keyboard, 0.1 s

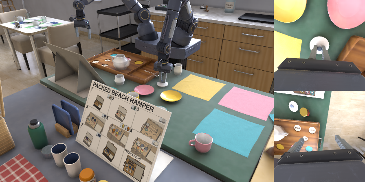R -422 488 1667, 0 100 0, -87 0 49, 110. L 144 678 1266, 0 100 0, -89 0 45, 17. Base. Camera 711, -2 51 86, 100 3 0

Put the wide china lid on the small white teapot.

L> r3 x16
